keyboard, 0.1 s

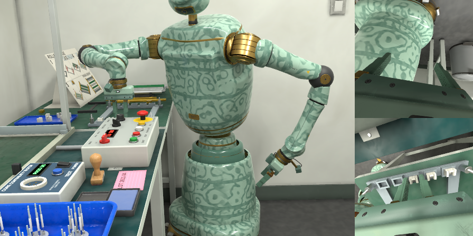R -240 368 1466, 0 100 1, -100 0 6, 27. L 334 680 1513, -59 78 24, -37 1 -93, 110. Base. Camera 1165, -1 25 97, 100 4 0

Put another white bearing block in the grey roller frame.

R> a5 r11 w2 q1
